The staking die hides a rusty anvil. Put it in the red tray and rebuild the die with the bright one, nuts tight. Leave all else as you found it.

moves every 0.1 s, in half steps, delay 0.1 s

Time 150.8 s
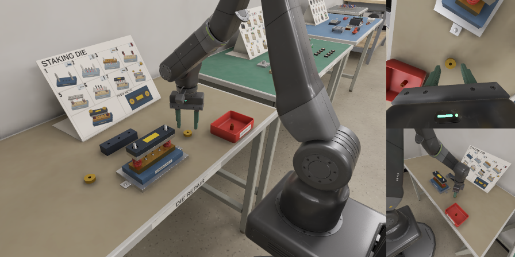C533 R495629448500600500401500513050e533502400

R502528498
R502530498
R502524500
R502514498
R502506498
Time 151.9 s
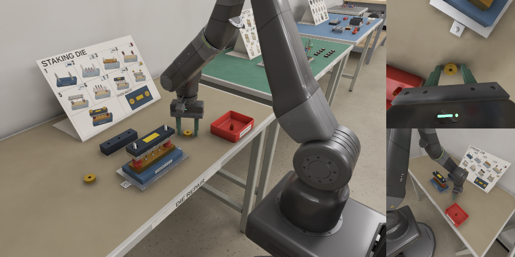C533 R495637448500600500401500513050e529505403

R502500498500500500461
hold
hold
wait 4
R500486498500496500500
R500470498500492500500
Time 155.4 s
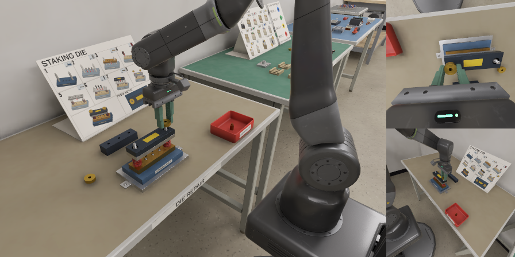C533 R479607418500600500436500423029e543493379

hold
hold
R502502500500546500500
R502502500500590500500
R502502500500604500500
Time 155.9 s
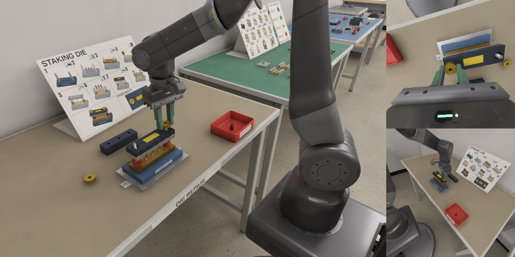C533 R479608418500600500420500440029e542494379

R502502500500606500500
R502502500500608500500
R502502500500608500500
R500502500500608498500
R500502500500606498500
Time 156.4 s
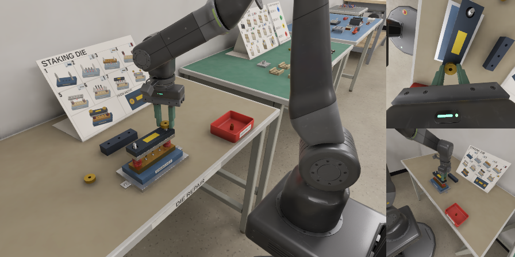C533 R480608418500600500407500536029e542494379

R500502500500606500500
R500502500500608500500
R500502500500608498500
R498502500500606498500
R498502502500606500500
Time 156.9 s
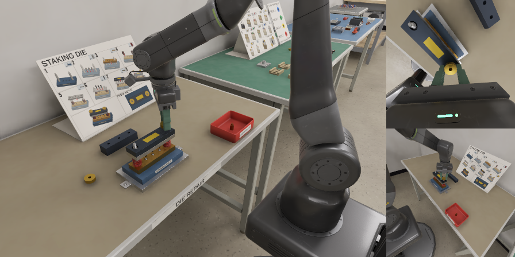C533 R480608418500600500482500598029e542494379

R498502502500606500500
R498502502500606500500
R498502502500608500500
R500502502500608500500
R500502504500606500500
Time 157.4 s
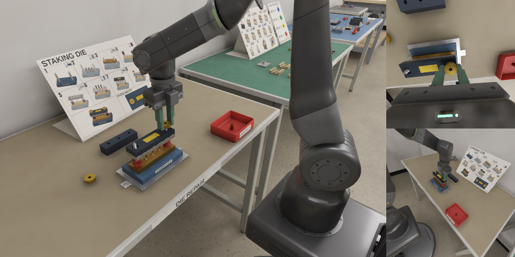C533 R480608418500600500574500567029e542494379

R500502504500606498500
R500502504500608498500
R500502504502608500500
R500502504502606498500
R502502504502606498500
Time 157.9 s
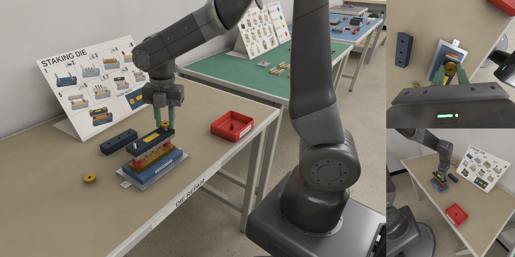C533 R479609418500600499596500473029e542494379

R502502504502606498500
R502502504502608498500
R502502504502608498500
R504502502500606498500
R504502502500598500510
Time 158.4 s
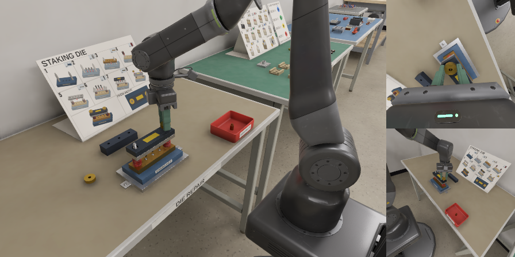C533 R479609418500600500528500404029e542494379

R504502502500562498500
R504502502500522498500
hold
R502498498500498500500
R502496498500486500500
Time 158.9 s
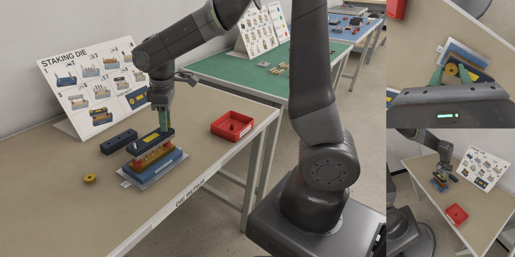C533 R480609418500600500491500400039e541494380

R502494498500466500500
R502496498500434500500
R502498498500406502500
R502500500500396502500
R502500500500394500500
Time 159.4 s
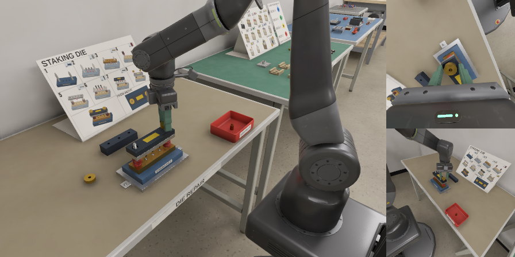C533 R480608418500600500547500412039e542494379

R502500500500392500500
R502498500500392500500
R502498500500394500500
R502500498500394500500
R502500498500392500500
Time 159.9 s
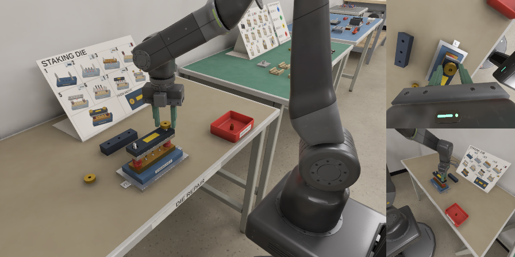C533 R480608418500600500600500495039e542494379

R502498500498392500500
R502498500498394500500
R502500500500394500500
R502500500500392500500
R500498500500392500500
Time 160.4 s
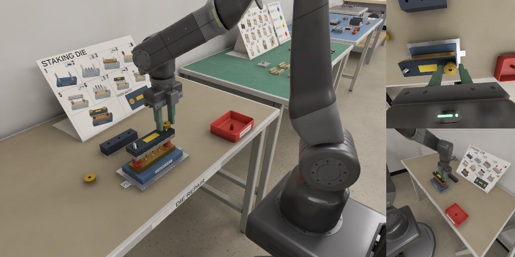C533 R480608418500600500556500583039e542494379

R500498500500394500500
R502500498500394500500
R502500498500392502500
R502498500500392502500
R502498500500394500500
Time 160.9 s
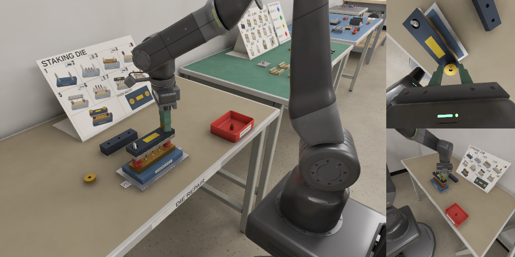C533 R480609418500600500457500590039e542494379

R502500500500394500500
R502500500500392500500
R502498500500392500500
R502498498500394500500
R502498498500394500500
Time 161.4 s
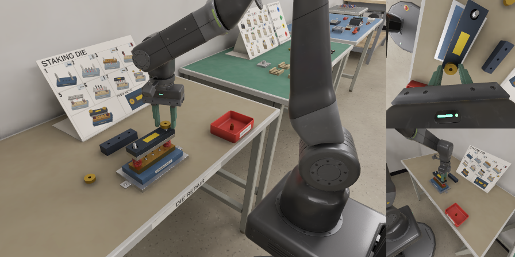C533 R480608418500600500400500510039e542494379

R502500500500392500500
R502500500500400502500
R502500500500438502500
R502498500500480500500
hold
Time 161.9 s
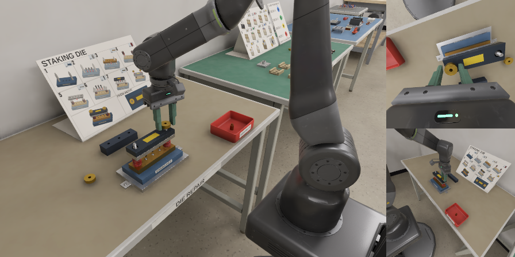C533 R480609418500600500423500436039e542494379

R500498500500500500461
hold
hold
hold
hold
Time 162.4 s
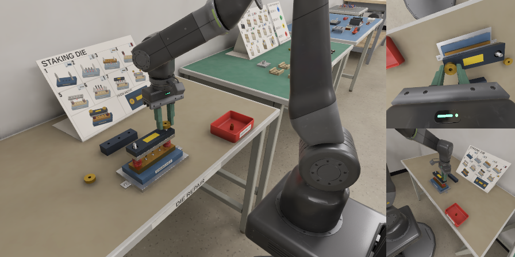C533 R479608418500600500423500436029e542494379

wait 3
R504500500500544500500
R504500500500588500500
R504500500500602500500
R502500498500602500500
R502500498500602500500
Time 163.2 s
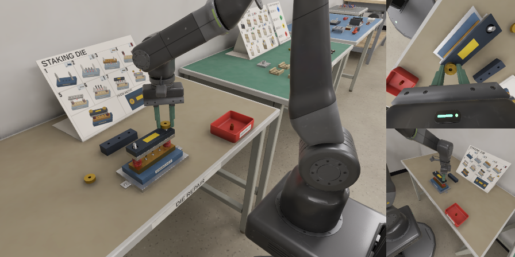C533 R479608418500600500400500493029e542494379

R502500500500602500500
R502500500500602500500
R502500500500602500500
R502500500500602500500
R502500500500602500500
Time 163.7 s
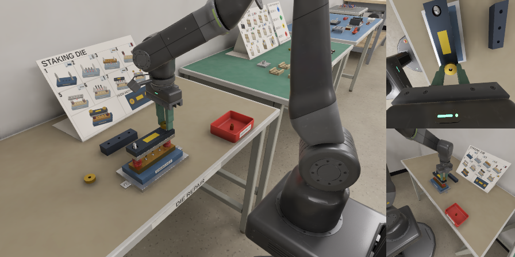C533 R480608418500600500439500579029e542494379

R502500500500602498500
R502500500500602498500
R502500500500602500500
R502500500500602500500
R502500500500602500500
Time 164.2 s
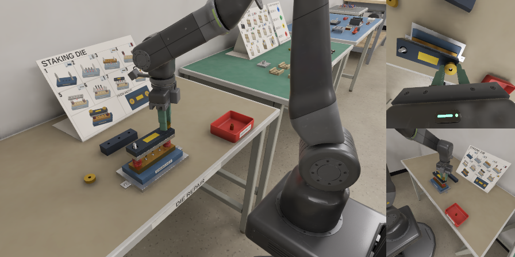C533 R480609418500600500532500595029e542494379

R502500500500602500500
R502500500500602498500
R502500500500602498500
R502500500500602500500
R502500500500602498500
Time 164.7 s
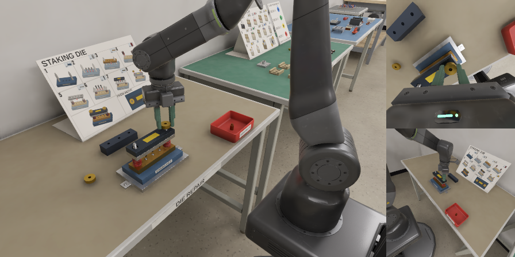C533 R480609418500600500596500527029e542494379

R502500500500602498500
R502500500500602500500
R504500500500602498500
R504500500500602498500
R504500500500602498500
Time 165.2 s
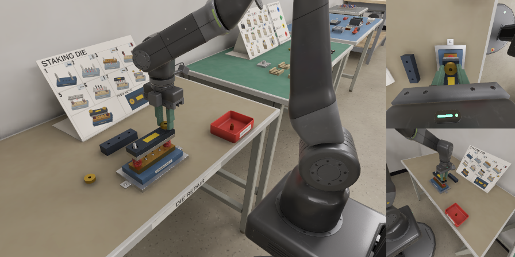C533 R479609418500600500576500435029e542494379

R504500500500604498500
R504500500500604498500
R504500500500594498510
R504500500500558498500
hold
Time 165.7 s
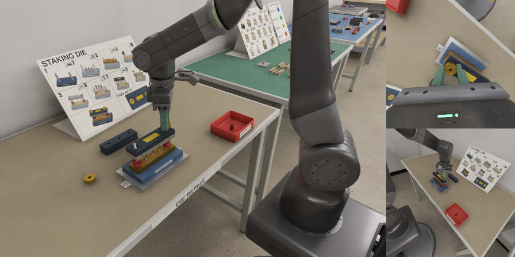C533 R479609418500600500494500400029e542494379

hold
R502498500500492500500
R500498500500456500500
R502500498500418500500
R502500498500402500500
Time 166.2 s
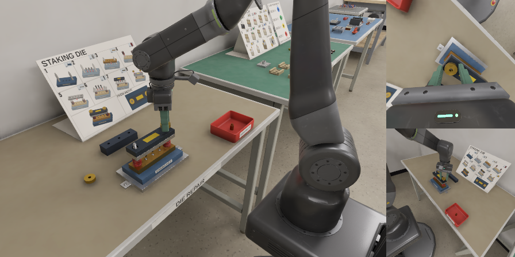C533 R480609418500600500514500401039e542494379

R502498500500398500500
R502498500498398500500
R502498500498398500500
R502500500500398502500
R502500500500398502500
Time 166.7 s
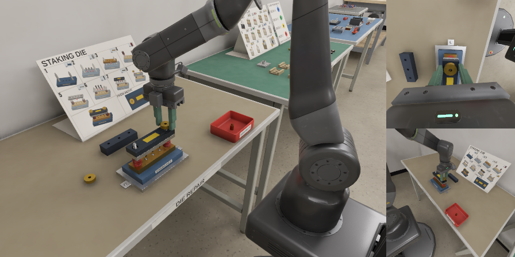C533 R480609418500600500590500456039e542494379

R502498498500398500500
R500498498500398500500
R500498500500398500500
R502500500500398500500
R502500500500398500500
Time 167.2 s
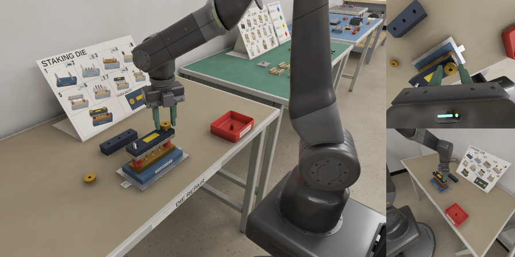C533 R480609418500600500586500550039e542494379

R502498500500398500500
R502498500500398500500
R502500500500398500500
R502500498500398500500
R502498498500398500500
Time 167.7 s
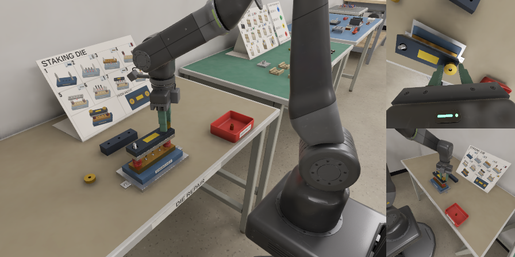C533 R480609418500600500506500600039e542494379

R502498500500398500500
R502500500500398500500
R502500500500398500500
R502498500500398500500
R502498500500398500500
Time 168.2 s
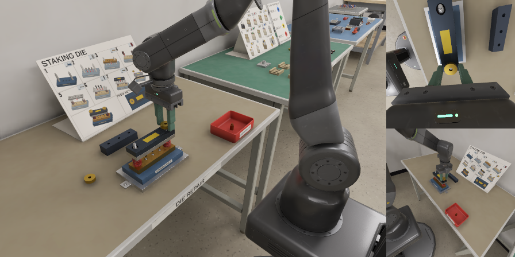C533 R480609418500600500420500560039e542494379

R500498500500398500500
R500500498500398500500
R502500498498398500500
R502498500498398500500
R502498500500406502500
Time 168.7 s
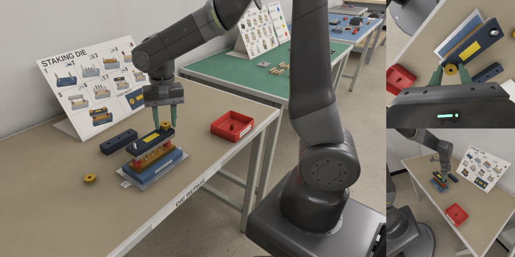C533 R480609418501600500406501467039e542494379

R502498500500442502500
hold
R502500500500498500500
R502500498500500500461
hold
hold
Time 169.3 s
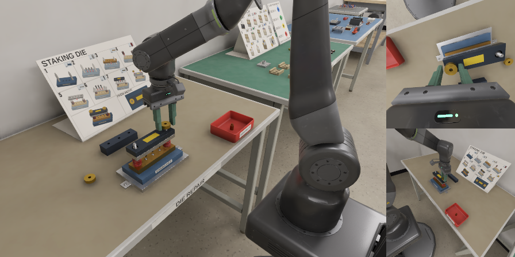C533 R480609418500600500423500436039e542494379

hold
hold
hold
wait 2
R502500500500544500500
R502500500500588500500
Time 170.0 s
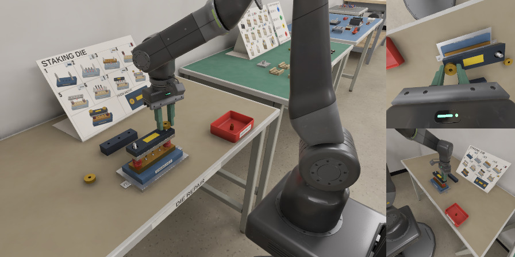C533 R480609418500600500423500436029e542494379

R502500500500600500500
R502500500500602500500
R502500500500602500500
R502500500500602498500
R504500500500602498500
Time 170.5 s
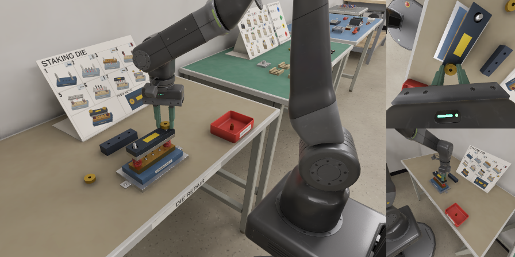C533 R479609418500600500403500522029e542494379

R504500500500602500500
R504500500500602498500
R504500500500602498500
R504500500500602498500
R504500500500602498500
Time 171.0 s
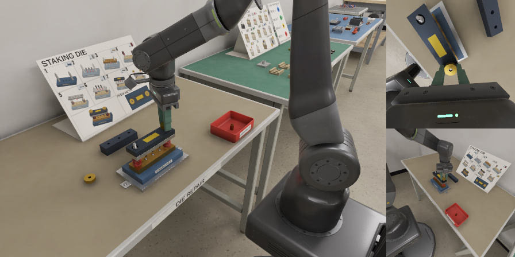C533 R479609418500600500464500593029e542494379

R504500500500602498500
R504500500500602498500
R504500500500602498500
R504500500500602498500
R504500500500602498500
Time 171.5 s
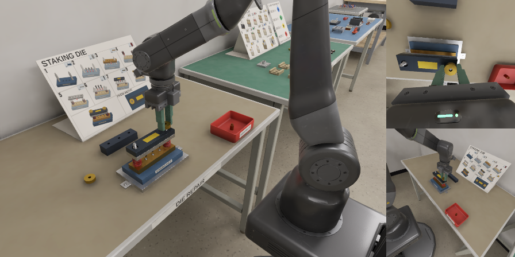C533 R479609418500600500558500582029e542494379

R504500498500602498500
R504500498500602498500
R504500498500602500500
R504500498500602500500
R502500498498602498500
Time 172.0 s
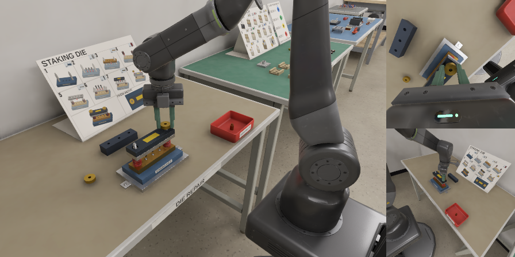C533 R479609418500600500600500497029e542494379

R502500498500602500500
R502500498500602500500
R502500500500604500500
R502500500500604500500
R502500500500602500500
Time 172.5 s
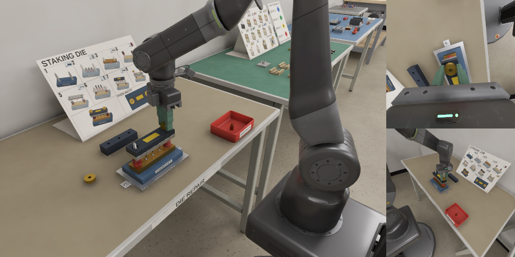C533 R480609418500600500553500415029e542494379

R502500500500594500510
R502500500500558500500
R502500500500520500500
hold
R502498500500492500500
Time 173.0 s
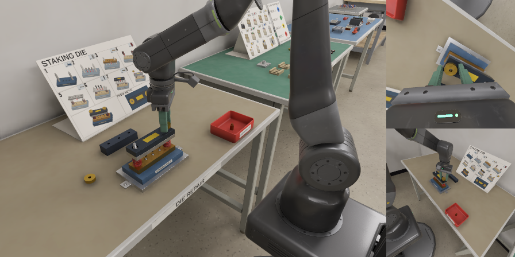C533 R480609418500600500490500400039e542494379

R502498500500456500500
R500498498500418500500
R500498498500400500500
R502498500500398500500
R502500500498398500500
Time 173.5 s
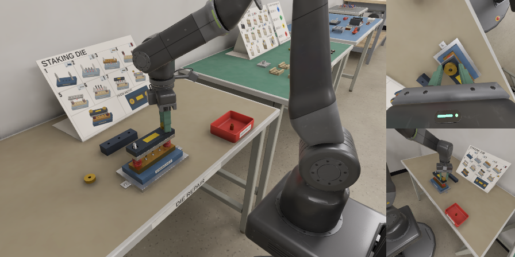C533 R480609418500600500542500409039e542494379

R502500500498398500500
R502498500500398500500
R502498500500398502500
R502500498500398502500
R502500500500398500500
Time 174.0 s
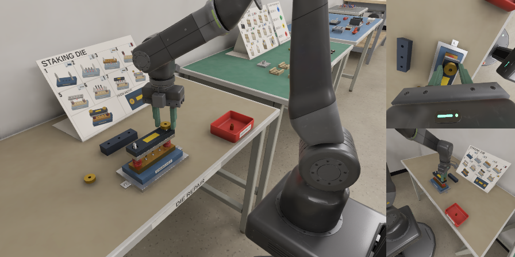C533 R480609418500600500599500484039e542494379

R502498500500398500500
R502498500500398500500
R502498498500398500500
R502500498500398500500
R502500500500398500500
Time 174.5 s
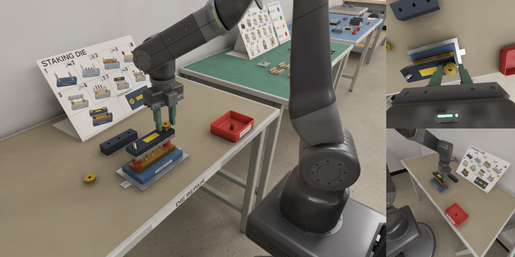C533 R480609418500600500568500573039e542494379

R502498500500398500500
R500498500500398500500
R500500500500398500500
R502500500500398500500
R502498500500398500500
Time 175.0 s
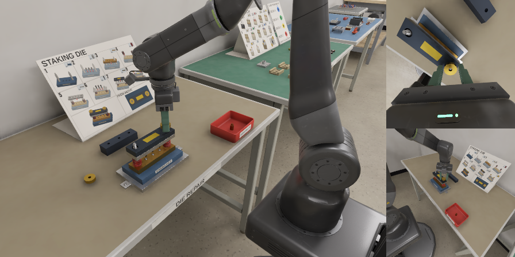C533 R480609418500600500477500597039e542494379

R502498498500398500500
R502500498500398500500
R502500500500400500500
R502498500500400500500
R502498500500398500500
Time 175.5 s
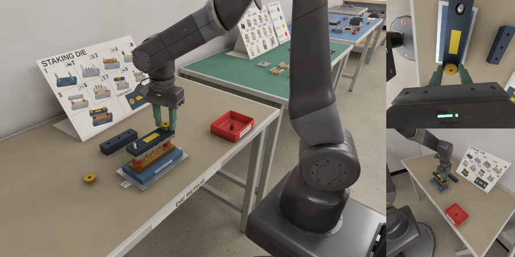C533 R480609418501600500406500535039e541494379

R502498500500398502500
R502500500498398502500
R502498500500404500500
R500498498500442500500
R502500498500480500500
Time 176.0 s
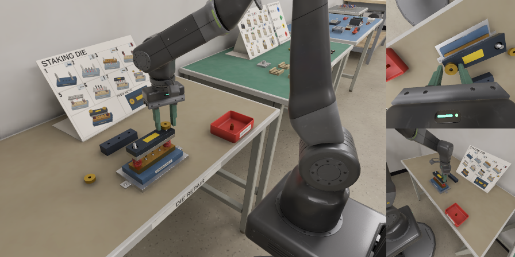C533 R480609418500600500418500443039e542494379

R502500500
R502498500500500500461
hold
hold
hold
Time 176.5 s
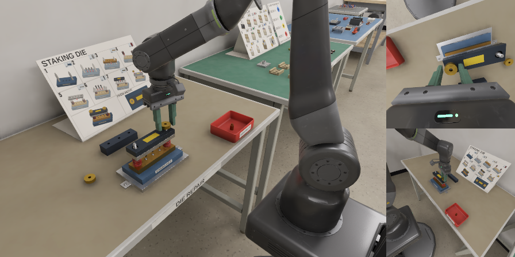C533 R480609418500600500423500436035e542494379

hold
hold
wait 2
R502500500500544500500
R502500500500588500500
R502500500500602500500
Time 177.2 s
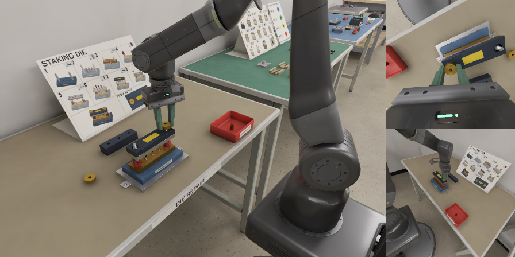C533 R480609418500600500410500456029e542494379

R502500500500602500500
R502500500500602500500
R502500500500602500500
R502500500500602500500
R504500500500602498500
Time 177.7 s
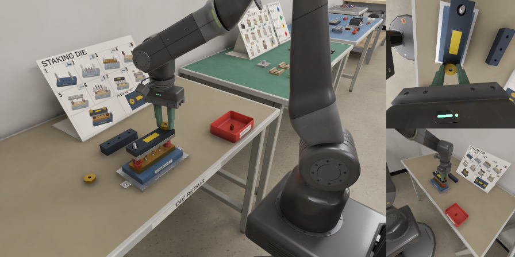C533 R479609418500600499413500550029e542494379

R504500500500602498500
R504500500500602498500
R504500500500602498500
R504500500500602498500
R504500500500602498500
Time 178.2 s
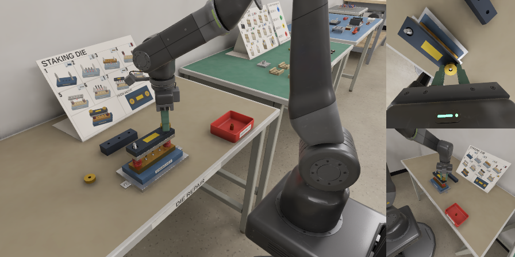C533 R479609418500600500493500600029e542494379

R504500500500602498500
R504500500500602498500
R504500500500602498500
R504500500500602498500
R504500500500602498500
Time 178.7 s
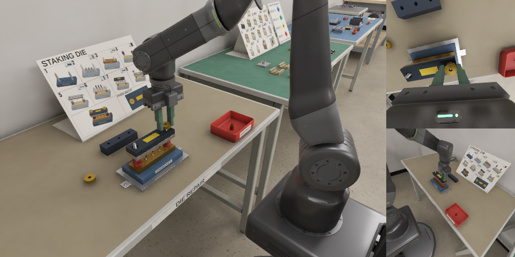C533 R479609418500600500579500561029e542494379

R504500500500602498500
R502500500500602498500
R502500500500602498500
R502500500500602498500
R502500500500602500500
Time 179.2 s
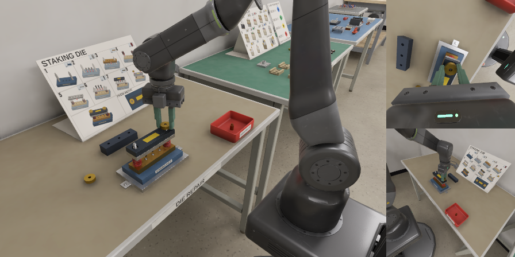C533 R479609418500600500595500468029e542494379

R502500500500602500500
R502500500500602500500
R502500500500602500500
R502500500500602500500
R502500500500596500510
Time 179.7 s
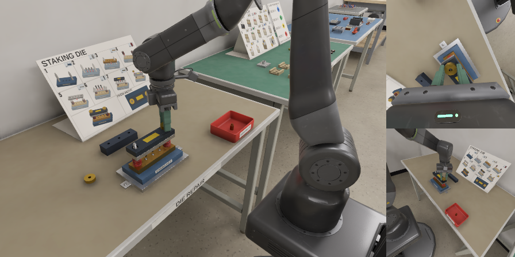C533 R480609418500600500527500404029e542494379

R502500500500560500500
hold
hold
hold
hold
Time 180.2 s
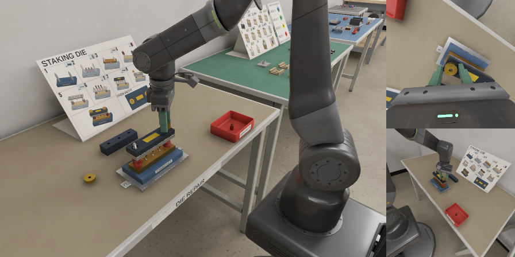C533 R480609418500600500491500400039e541494379

R502498498500494500500
R502498498500458500500
R502498500500418500500
R502500500498400500500
R502500500498398500500
R502498500500398500500
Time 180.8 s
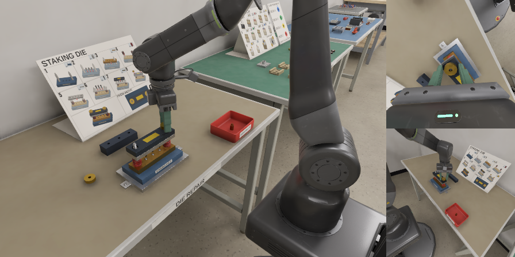C533 R480609418500600500542500409039e541494379

R502498500500398502500
R502498498500398502500
R502500500500398500500
R500500500500398500500
R500500500500398500500
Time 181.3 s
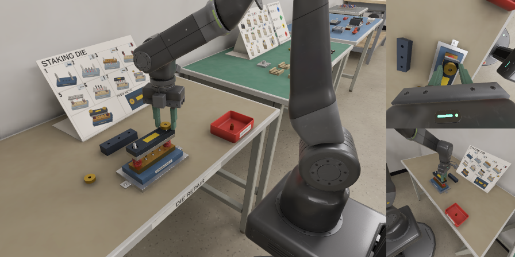C533 R480609418500600500599500484039e542494379

R502498498500398500500
R502498498500398500500
R502498500500398500500
R502500500500398500500
R502500500500398500500
